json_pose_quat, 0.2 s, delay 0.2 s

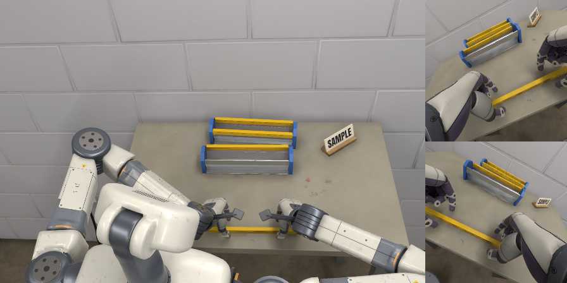R 405 -222 31, -3 26 -97, 99 10 0, 25, tips 15 19 125, 15 74 126, 7 43 74, -10 40 66, -22 40 59. L 392 -79 32, 3 -26 -97, -100 -10 0, 25, tips 15 -19 125, 15 -74 125, 6 -43 74, -10 -40 66, -21 -39 60. Camera -312 -242 1155, 66 17 -73, 16 -98 -8
{"right": {"position": [0.405, -0.222, 0.031], "rotation": [0.097, -0.665, -0.736, -0.087], "gripper": 0.025, "thumb": [0.015, 0.019, 0.125], "index": [0.015, 0.074, 0.126], "middle": [0.007, 0.043, 0.074], "ring": [-0.010, 0.040, 0.066], "little": [-0.022, 0.040, 0.059]}, "left": {"position": [0.392, -0.079, 0.032], "rotation": [0.088, 0.735, -0.665, 0.097], "gripper": 0.025, "thumb": [0.015, -0.019, 0.125], "index": [0.015, -0.074, 0.125], "middle": [0.006, -0.043, 0.074], "ring": [-0.010, -0.040, 0.066], "little": [-0.021, -0.039, 0.060]}}

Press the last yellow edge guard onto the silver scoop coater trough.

{"right": {"position": [0.407, -0.221, 0.013], "rotation": [0.097, -0.665, -0.735, -0.088], "gripper": 0.001, "thumb": [0.015, 0.035, 0.125], "index": [0.016, 0.058, 0.126], "ring": [-0.010, 0.040, 0.065], "little": [-0.021, 0.040, 0.059]}, "left": {"position": [0.392, -0.078, 0.015], "rotation": [0.089, 0.735, -0.665, 0.096], "gripper": 0.001, "thumb": [0.015, -0.034, 0.125], "index": [0.016, -0.060, 0.125], "middle": [0.007, -0.043, 0.073], "ring": [-0.010, -0.040, 0.065]}}
